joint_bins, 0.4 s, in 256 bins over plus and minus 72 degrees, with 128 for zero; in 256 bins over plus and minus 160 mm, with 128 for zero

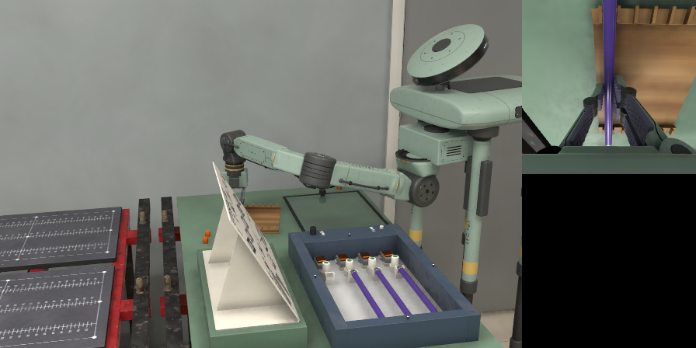R joints -5 107 92 80 73 91 42, 699 -346 852, 0 0 -100, -89 46 0, 15. Torso joints 555. Base. Camera 1448 1579 1675, -38 -87 -32, -91 41 -2

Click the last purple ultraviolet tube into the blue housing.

128 130 126 126 126 130 129 0 128 128 128 128
